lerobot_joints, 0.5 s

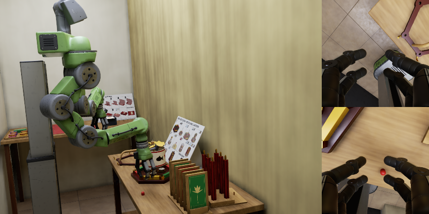R joints -25 -48 72 70 145 108 -117, 356 -68 84, 8 3 -100, 31 -95 0, 28, tips 19 -22 147, 18 22 146, -18 22 146, -18 -22 146. L joints 70 -17 81 43 128 137 -167, 223 592 200, 0 0 -100, 71 -71 0, 30, tips 18 23 147, 18 -23 147, -18 -23 147, -18 23 147. Torso joints 756. Base. Camera -19 -1559 642, 30 94 -14, 95 -31 -6
{"right_j1.pos": -25.4, "right_j2.pos": -48.0, "right_j3.pos": 72.1, "right_j4.pos": 69.7, "right_j5.pos": 144.8, "right_j6.pos": 108.3, "right_j7.pos": -117.3, "right_grip.pos": 22, "right_thumb_x.pos": 18.7, "right_thumb_y.pos": -22.1, "right_thumb_z.pos": 146.5, "right_index_x.pos": 18.4, "right_index_y.pos": 22.1, "right_index_z.pos": 146.4, "right_middle_x.pos": -18.4, "right_middle_y.pos": 22.2, "right_middle_z.pos": 146.5, "right_ring_x.pos": -18.4, "right_ring_y.pos": -21.9, "right_ring_z.pos": 146.4, "left_j1.pos": 70.1, "left_j2.pos": -17.1, "left_j3.pos": 80.6, "left_j4.pos": 43.4, "left_j5.pos": 128.3, "left_j6.pos": 136.6, "left_j7.pos": -166.7, "left_grip.pos": 24, "left_thumb_x.pos": 18.4, "left_thumb_y.pos": 23.1, "left_thumb_z.pos": 146.9, "left_index_x.pos": 18.4, "left_index_y.pos": -22.8, "left_index_z.pos": 146.6, "left_middle_x.pos": -18.4, "left_middle_y.pos": -22.8, "left_middle_z.pos": 146.6, "left_ring_x.pos": -18.4, "left_ring_y.pos": 22.8, "left_ring_z.pos": 146.6, "t1.pos": 755.9, "forward.pos": 0.0, "left.pos": 0.0, "turn_left.pos": 0.0}

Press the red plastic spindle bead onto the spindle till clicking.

{"right_j1.pos": -22.2, "right_j2.pos": -46.0, "right_j3.pos": 68.0, "right_j4.pos": 64.3, "right_j5.pos": 147.7, "right_j6.pos": 103.7, "right_j7.pos": -130.5, "right_grip.pos": 22, "right_thumb_x.pos": 18.8, "right_thumb_y.pos": -21.5, "right_thumb_z.pos": 146.6, "right_index_x.pos": 18.4, "right_index_y.pos": 21.6, "right_index_z.pos": 147.2, "right_middle_x.pos": -18.4, "right_middle_y.pos": 22.8, "right_middle_z.pos": 146.5, "right_ring_x.pos": -18.4, "right_ring_y.pos": -21.8, "right_ring_z.pos": 146.3, "left_j1.pos": 70.1, "left_j2.pos": -17.1, "left_j3.pos": 80.6, "left_j4.pos": 43.4, "left_j5.pos": 128.3, "left_j6.pos": 136.6, "left_j7.pos": -166.7, "left_grip.pos": 24, "left_thumb_x.pos": 18.4, "left_thumb_y.pos": 23.0, "left_thumb_z.pos": 147.1, "left_index_x.pos": 18.4, "left_index_y.pos": -23.2, "left_index_z.pos": 146.3, "left_middle_x.pos": -18.4, "left_middle_y.pos": -23.2, "left_middle_z.pos": 146.3, "left_ring_x.pos": -18.4, "left_ring_y.pos": 23.2, "left_ring_z.pos": 146.3, "t1.pos": 755.9, "forward.pos": 0.0, "left.pos": -0.2, "turn_left.pos": 0.0}
